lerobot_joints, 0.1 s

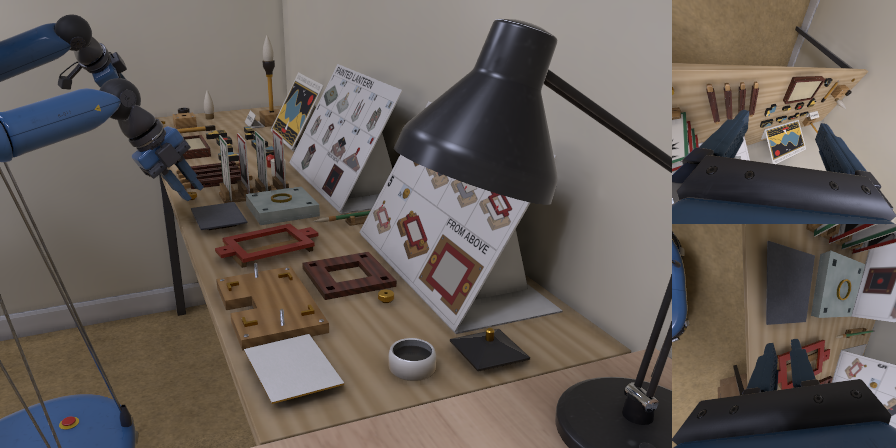R joints -31 -9 107 -9 -69 100, 442 -36 112, 48 12 -87, 80 35 49, 22. L joints 6 -31 140 -34 -81 -2, 313 363 237, 35 59 -73, -23 81 55, 94. Torso joints 801. Base. Camera 443 -1344 541, 21 90 -37, 97 -23 -3
{"right_j1.pos": -31.1, "right_j2.pos": -9.4, "right_j3.pos": 106.9, "right_j4.pos": -9.2, "right_j5.pos": -69.0, "right_j6.pos": 100.1, "right_grip.pos": 23, "left_j1.pos": 5.8, "left_j2.pos": -31.4, "left_j3.pos": 139.6, "left_j4.pos": -33.9, "left_j5.pos": -80.8, "left_j6.pos": -2.0, "left_grip.pos": 100, "t1.pos": 800.8, "forward.pos": 0.0, "left.pos": 0.0, "turn_left.pos": 0.0}

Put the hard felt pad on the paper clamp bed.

{"right_j1.pos": -42.7, "right_j2.pos": -5.6, "right_j3.pos": 99.6, "right_j4.pos": -20.1, "right_j5.pos": -65.7, "right_j6.pos": 124.7, "right_grip.pos": 23, "left_j1.pos": 5.9, "left_j2.pos": -31.4, "left_j3.pos": 139.6, "left_j4.pos": -33.8, "left_j5.pos": -80.7, "left_j6.pos": -2.1, "left_grip.pos": 100, "t1.pos": 800.8, "forward.pos": 0.0, "left.pos": 0.0, "turn_left.pos": 0.0}
